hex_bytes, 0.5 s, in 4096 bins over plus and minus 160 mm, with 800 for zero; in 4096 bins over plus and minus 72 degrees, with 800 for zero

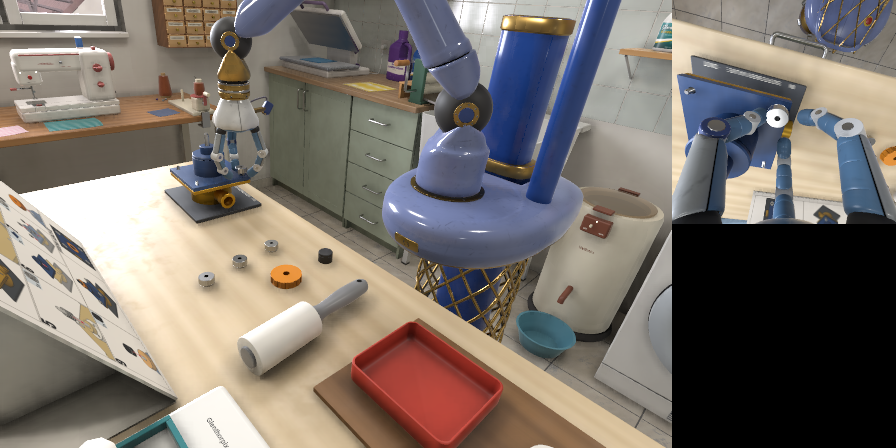R -187 322 809, 0 100 0, 42 0 -91, 38, tips 0 -29 148, 23 13 146, -22 13 147. Base. Camera 410, 3 48 88, 100 -6 0

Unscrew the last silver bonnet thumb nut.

8677527F7800800800C778008027F8800800800800800800803800801
